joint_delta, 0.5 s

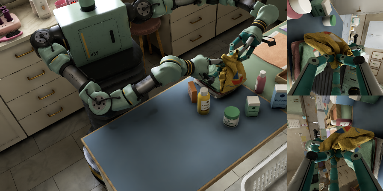R joints 66 -13 -66 81 -125 52 8, 430 373 973, 1 93 -37, -51 -31 -80, 3, tips 0 -10 143, 6 5 142, -11 2 143. L joints 35 88 -40 78 -51 97 -91, 417 462 970, 30 -88 -37, 59 -13 80, 5, tips 0 11 143, 5 -6 142, -12 -2 144. Torso joints 276. Base. Camera 1124 -199 1704, -68 23 -70, 43 89 -12

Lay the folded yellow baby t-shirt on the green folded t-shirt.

R499518462551472472447512t500519488i478485482m526489480 L460546463536579466319509t500481488i479515482m528511480 B500500500
